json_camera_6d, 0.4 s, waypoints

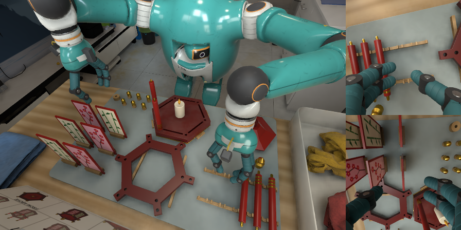R -226 -73 518, 6 67 74, 33 -72 61, 60, tips 0 -39 145, 12 38 147, -12 38 147. L 140 144 451, 1 85 53, -83 -29 48, 21, tips 0 20 146, 12 -19 147, -12 -19 147. Base. Camera 1340, -7 -67 -74
{"right": {"position": [-0.226, -0.073, 0.518], "rotation": [-0.944, -0.203, 0.262, 0.325, -0.719, 0.615], "gripper": 0.060, "thumb": [0.000, -0.039, 0.145], "index": [0.012, 0.038, 0.147], "middle": [-0.012, 0.038, 0.147]}, "left": {"position": [0.140, 0.144, 0.451], "rotation": [-0.556, 0.447, -0.701, -0.831, -0.287, 0.477], "gripper": 0.021, "thumb": [0.000, 0.020, 0.146], "index": [0.012, -0.019, 0.147], "middle": [-0.012, -0.019, 0.147]}, "base": [0.000, 0.000, 0.000]}

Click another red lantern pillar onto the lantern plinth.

{"right": {"position": [-0.227, -0.073, 0.518], "rotation": [-0.943, -0.202, 0.263, 0.325, -0.719, 0.615], "gripper": 0.060, "thumb": [0.000, -0.039, 0.145], "index": [0.012, 0.038, 0.147], "middle": [-0.012, 0.038, 0.147]}, "left": {"position": [0.156, 0.178, 0.448], "rotation": [-0.427, 0.662, -0.615, -0.868, -0.110, 0.484], "gripper": 0.022, "thumb": [0.000, 0.020, 0.145], "index": [0.012, -0.019, 0.147], "middle": [-0.012, -0.019, 0.147]}, "base": [0.000, 0.000, 0.000]}
